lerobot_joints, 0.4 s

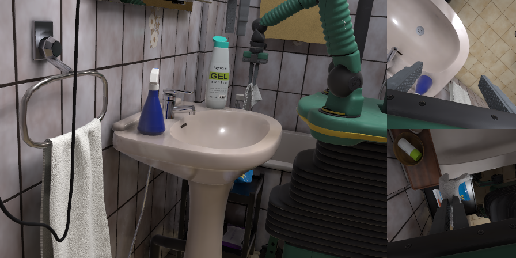R joints 22 16 8 109 -3 55 -102, 445 -302 880, 1 -1 -100, -100 1 -1, 8. L joints 33 17 -10 60 3 104 -14, 378 466 1132, 0 0 -100, -47 88 0, 110. Torso joints 499. Base. Camera 126 1565 1157, 29 -92 -27, -94 -32 8
{"right_j1.pos": 22.1, "right_j2.pos": 16.0, "right_j3.pos": 8.0, "right_j4.pos": 108.6, "right_j5.pos": -2.9, "right_j6.pos": 55.0, "right_j7.pos": -102.3, "right_grip.pos": 7, "left_j1.pos": 33.3, "left_j2.pos": 16.6, "left_j3.pos": -10.4, "left_j4.pos": 59.9, "left_j5.pos": 3.2, "left_j6.pos": 103.6, "left_j7.pos": -14.5, "left_grip.pos": 100, "t1.pos": 498.9, "forward.pos": 0.0, "left.pos": 0.0, "turn_left.pos": 0.0}

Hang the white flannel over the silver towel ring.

{"right_j1.pos": 17.9, "right_j2.pos": 4.2, "right_j3.pos": 10.3, "right_j4.pos": 110.4, "right_j5.pos": -0.6, "right_j6.pos": 65.4, "right_j7.pos": -91.7, "right_grip.pos": 5, "left_j1.pos": 33.3, "left_j2.pos": 16.6, "left_j3.pos": -10.4, "left_j4.pos": 59.9, "left_j5.pos": 3.2, "left_j6.pos": 103.6, "left_j7.pos": -14.4, "left_grip.pos": 100, "t1.pos": 498.8, "forward.pos": 0.0, "left.pos": -0.1, "turn_left.pos": 0.0}
